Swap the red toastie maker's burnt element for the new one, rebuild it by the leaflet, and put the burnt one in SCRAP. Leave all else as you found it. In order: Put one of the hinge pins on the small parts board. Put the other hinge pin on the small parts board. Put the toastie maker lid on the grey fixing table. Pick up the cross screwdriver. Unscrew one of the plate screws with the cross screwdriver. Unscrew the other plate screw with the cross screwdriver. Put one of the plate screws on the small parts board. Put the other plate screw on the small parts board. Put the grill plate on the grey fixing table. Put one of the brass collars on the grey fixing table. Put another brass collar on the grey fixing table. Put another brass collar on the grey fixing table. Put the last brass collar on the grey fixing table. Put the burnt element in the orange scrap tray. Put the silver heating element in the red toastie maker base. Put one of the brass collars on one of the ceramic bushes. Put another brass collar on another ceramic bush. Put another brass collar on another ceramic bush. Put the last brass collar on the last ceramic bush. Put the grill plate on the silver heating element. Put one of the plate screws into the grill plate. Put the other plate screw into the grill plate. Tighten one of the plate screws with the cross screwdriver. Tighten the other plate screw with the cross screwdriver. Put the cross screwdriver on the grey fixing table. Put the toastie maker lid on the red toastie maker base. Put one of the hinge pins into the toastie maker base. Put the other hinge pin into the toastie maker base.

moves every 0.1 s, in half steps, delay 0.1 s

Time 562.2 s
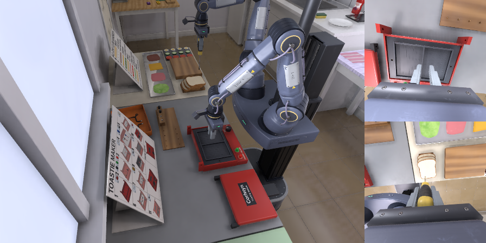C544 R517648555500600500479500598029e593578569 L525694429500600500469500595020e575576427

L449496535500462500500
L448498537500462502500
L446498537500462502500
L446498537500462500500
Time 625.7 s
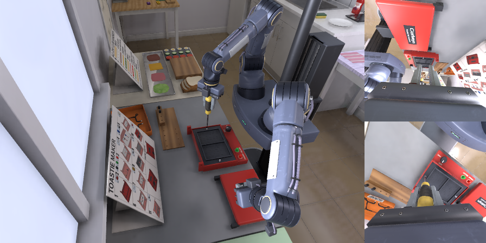C544 R523670451501600502578500438029e581579493 L544673349485571569402500479018e573601378

R502496502
hold
hold
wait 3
Re505504493
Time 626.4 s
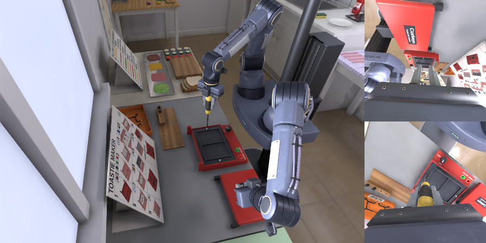C544 R524670451501600502578500438029e581579493 L544673349485571569402500479018e573601378

R500498502500480500500e505504491
R499498504500444500500e496500501
R499500504500414500500
R501500506498406500500
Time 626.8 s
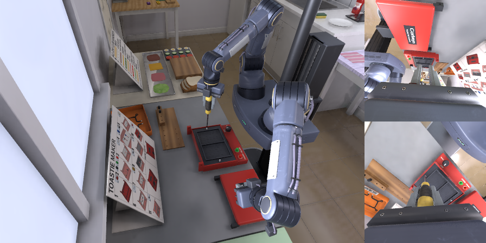C544 R523670451500600502595500467029e580579494 L544673349485571569402500479018e573601378

R501498504498404500500
R502498500500406500500
R502498500500404500500
R502498500500404500500
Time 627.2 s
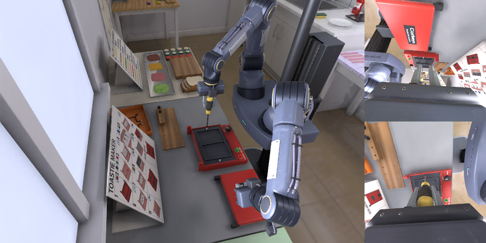C544 R523670451499600502594500535029e575577499 L544673349485571569402500479018e573601378

R499498504498404500500
R502498502500402500500
R502498502500404500500
R502498502500404500500
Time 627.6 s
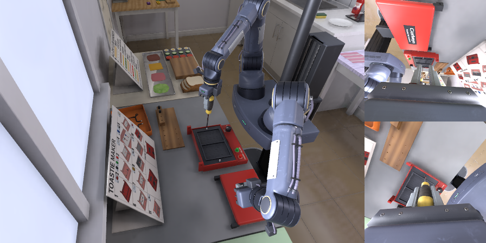C544 R524670451498600501551500586029e569576505 L544673349485571569402500479018e573601378

R502498502500404500500
R502498500500404500500
R502498500500406500500
R501498504498404500500
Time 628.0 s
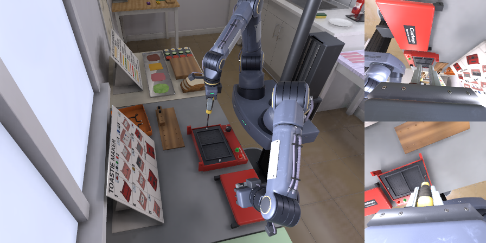C544 R524670451498600500485500599029e564576509 L544673349485571569402500479018e573601378

R502498502500404500500
R502498502500404500500
R502498500500404500500
R504498503500406500500
